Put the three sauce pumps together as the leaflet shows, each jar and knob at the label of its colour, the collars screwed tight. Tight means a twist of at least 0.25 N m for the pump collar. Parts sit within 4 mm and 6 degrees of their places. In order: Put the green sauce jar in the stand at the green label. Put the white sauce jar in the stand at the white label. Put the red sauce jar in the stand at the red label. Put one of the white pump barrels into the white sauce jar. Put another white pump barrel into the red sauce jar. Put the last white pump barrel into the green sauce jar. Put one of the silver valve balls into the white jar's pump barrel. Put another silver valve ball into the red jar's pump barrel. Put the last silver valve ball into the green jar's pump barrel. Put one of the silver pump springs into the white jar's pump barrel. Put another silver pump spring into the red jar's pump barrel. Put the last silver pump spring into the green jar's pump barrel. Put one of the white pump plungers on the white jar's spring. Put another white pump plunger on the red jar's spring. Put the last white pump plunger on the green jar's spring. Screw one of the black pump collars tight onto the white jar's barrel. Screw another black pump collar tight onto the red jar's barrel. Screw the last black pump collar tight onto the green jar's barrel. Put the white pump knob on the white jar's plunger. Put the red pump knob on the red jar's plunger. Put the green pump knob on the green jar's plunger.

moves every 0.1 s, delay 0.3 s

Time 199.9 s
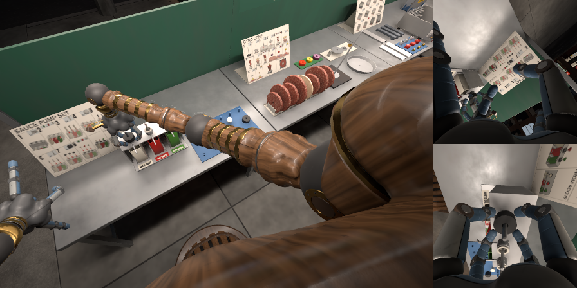C559 R391696379500600500509500600061t500459679i541500679m500540679r459500679e489629342 L341673298462566565414500449057t500539679i646500658m500462679r355500658e355595154

R502499500500453501500e500491509
R502500500500452501500
R502499500500452500500
R502498500500452500500
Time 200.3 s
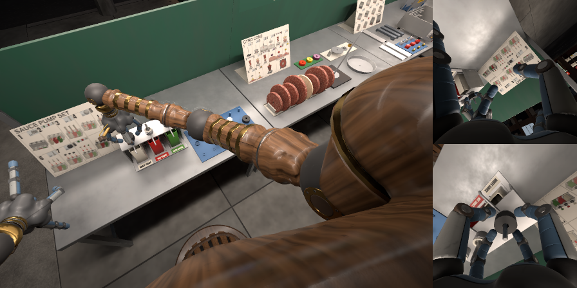C559 R391696379500600500439500579061t500459679i541500679m500540679r459500679e490627345 L341673298462566565414500449057t500539679i646500658m500462679r355500658e355595154

R502498499499452500500e498489508
R502499499499452500500
R502498500500452500500
R502499499500452500500
